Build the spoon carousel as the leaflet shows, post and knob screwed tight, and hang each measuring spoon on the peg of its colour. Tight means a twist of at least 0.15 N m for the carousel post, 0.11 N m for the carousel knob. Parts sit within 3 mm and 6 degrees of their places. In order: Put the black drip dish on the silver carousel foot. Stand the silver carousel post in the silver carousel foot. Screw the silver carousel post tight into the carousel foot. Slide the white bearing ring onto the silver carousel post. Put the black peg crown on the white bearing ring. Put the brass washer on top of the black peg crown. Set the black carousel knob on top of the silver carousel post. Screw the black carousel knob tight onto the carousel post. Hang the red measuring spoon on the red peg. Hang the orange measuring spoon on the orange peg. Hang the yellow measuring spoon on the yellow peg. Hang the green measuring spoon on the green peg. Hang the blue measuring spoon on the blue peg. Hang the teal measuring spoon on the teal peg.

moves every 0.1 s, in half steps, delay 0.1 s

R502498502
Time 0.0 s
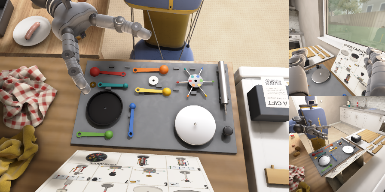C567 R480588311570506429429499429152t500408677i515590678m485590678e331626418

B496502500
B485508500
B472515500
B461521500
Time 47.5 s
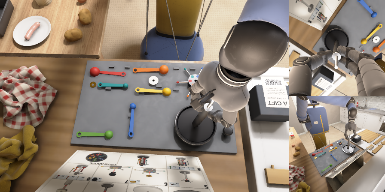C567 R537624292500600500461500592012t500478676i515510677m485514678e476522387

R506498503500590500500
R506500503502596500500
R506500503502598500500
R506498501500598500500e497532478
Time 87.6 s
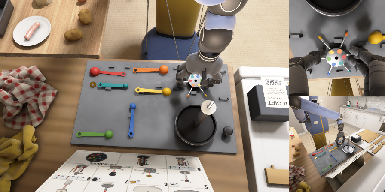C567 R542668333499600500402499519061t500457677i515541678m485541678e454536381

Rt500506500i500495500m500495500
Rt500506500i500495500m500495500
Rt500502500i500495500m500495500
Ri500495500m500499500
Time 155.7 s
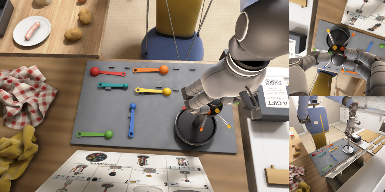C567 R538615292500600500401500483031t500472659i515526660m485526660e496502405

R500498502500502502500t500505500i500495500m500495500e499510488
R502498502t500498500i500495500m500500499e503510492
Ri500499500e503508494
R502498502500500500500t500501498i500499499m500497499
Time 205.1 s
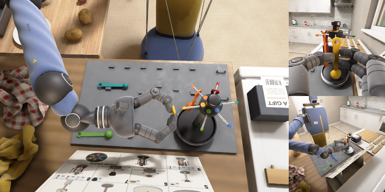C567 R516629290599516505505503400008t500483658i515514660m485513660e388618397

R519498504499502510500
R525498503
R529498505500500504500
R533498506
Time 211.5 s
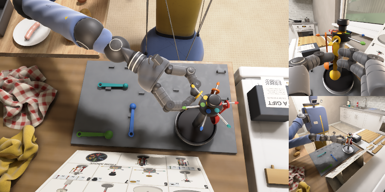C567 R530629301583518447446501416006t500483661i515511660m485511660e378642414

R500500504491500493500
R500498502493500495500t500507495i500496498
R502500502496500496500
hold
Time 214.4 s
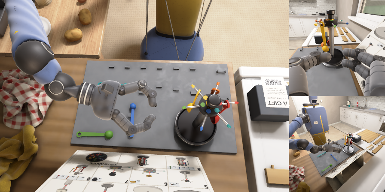C567 R498633290594531487485504401025t500475659i515523660m485523661e379619406

R447508476505476526500e551372440
R447508478503478528500
R446510482504482532500
R444512486502486538500
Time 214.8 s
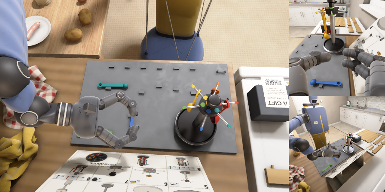C567 R487636286589545503500506400025t500475659i515523660m485523661e387599398

R442516488501488544500
R439520493500490550500
R436524499499492561500e597372471
R434530504496496567500e585386482
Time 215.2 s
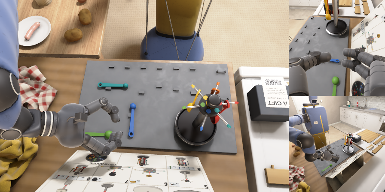C567 R473641283572568511507508401025t500475659i515523660m485523661e402574390

R438532505492500569500e567414490
R443540509490504570500e550440494
R449546510488506568500e540456495
R461548509488506558500e533474492
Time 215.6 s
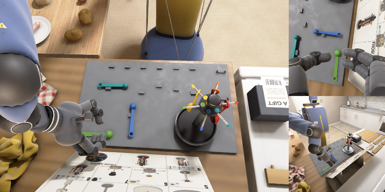C567 R458650284533594507503507400025t500475659i515523660m485523661e413555389

R473550507489506546500e527492487
R484536504493504529500
R496514502
R502500502
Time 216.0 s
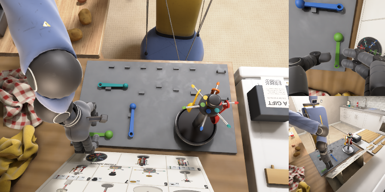C567 R450661285502600501497501400025t500475659i515523660m485523661e417551388

hold
hold
R508510501
R516532500498498500500
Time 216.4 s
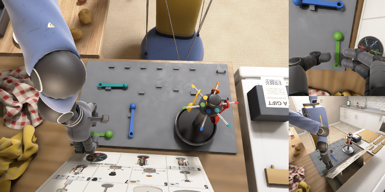C567 R450662285500600500497500400025t500475659i515523660m485523661e417551388

R518542500
R512538501500498502500
R506528501
R504520502
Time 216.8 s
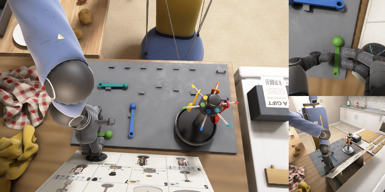C567 R453670285500600500498500400025t500475659i515523660m485523661e417556386

R502510502
Re506504495
hold
hold
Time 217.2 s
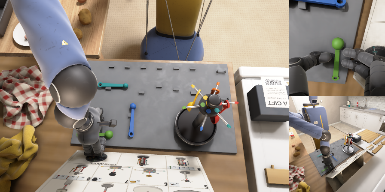C567 R453673285499600500498500400025t500475659i515523660m485523660e417557385

Rt500501500
Rm500501500
hold
hold
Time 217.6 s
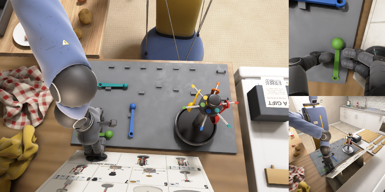C567 R453673285499600500498500400025t500475659i515523660m485523660e418557385

hold
hold
hold
hold
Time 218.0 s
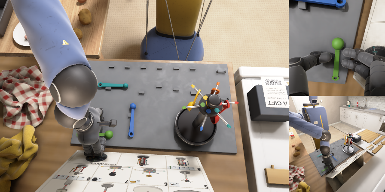C567 R453673285499600500498500400025t500476659i515523660m485523660e417557385

hold
Rt500501500m500499500
R502500502500502500500t500505500i500495500m500495500
hold
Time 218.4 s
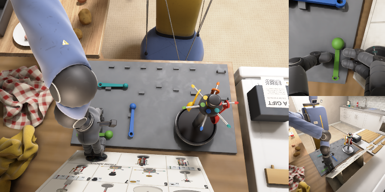C567 R453673285499600500498500400025t500476659i515523660m485523660e417557385

Rm500495500
Rt500503500i500495500m500495500
Rt500503500i500495500m500495500
Rt500503500m500495500
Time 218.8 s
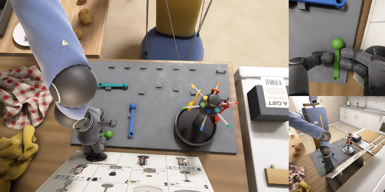C567 R453673285500600500498500400015t500480659i515518660m485518660e417557385

Rt500504500i500495500m500495500
Rt500504500i500495500m500495500
Rt500504500m500495500
Rt500500499i500499500m500500499
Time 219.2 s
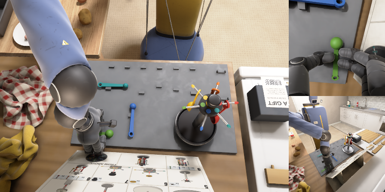C567 R453673285500600500498500400007t500483659i515513660m485512660e417557385

Rt500502498i500498498m500499498
Rm500498498
Rt500503499
hold
R502484504
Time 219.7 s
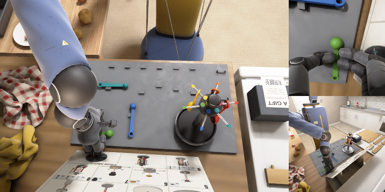C567 R453673285500600500497500400007t500483658i515513660m485512659e417557385

R503470506496496500500
R512460515484486504500
R521460526475478507500t500504498i500497499m500496499
R528458535467468512500e448458554
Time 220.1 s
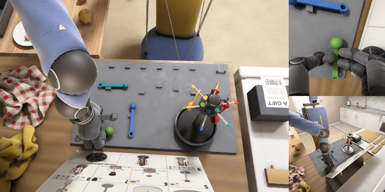C567 R455667287498600492505492400007t500484659i515513660m485512660e414553389

R534460536464458516500i500496499e452456556
R536460532466454518500e465460548
R533466528472452521500e476466539
R531468525476448523500t500505497i500496498m500495497e473488529
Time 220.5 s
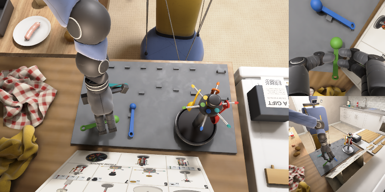C567 R462659293492593465538470412006t500484659i515513660m485512660e404542401

R531468521481446524500e470504522
R526472517487448526500e482498516
R528472513491446527500e496486515
R529472511493444527500e498482516
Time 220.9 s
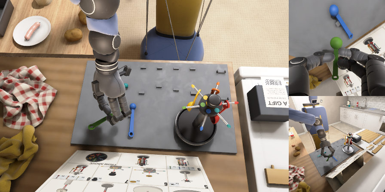C567 R467652297492586450575472440006t500483659i515513660m485512660e400539407

R529472509495444525500e496484517
R527476505499444524500e494486515
R524478501503444522500e493490513
R524480499504442518500e487496514
